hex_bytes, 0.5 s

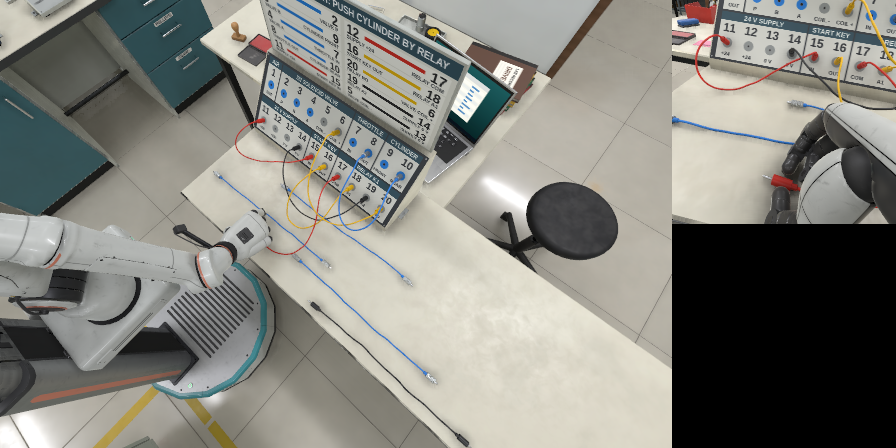R -326 891 334, -30 89 33, 74 1 67, 7, tips 25 46 155, 25 88 157, 9 61 105, -14 57 94, -30 55 84. Base. Camera 892, -4 93 36, 100 5 0

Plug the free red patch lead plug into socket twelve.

7EE7FB821800800800F29800800800800800800800800800800800800800800800800800800
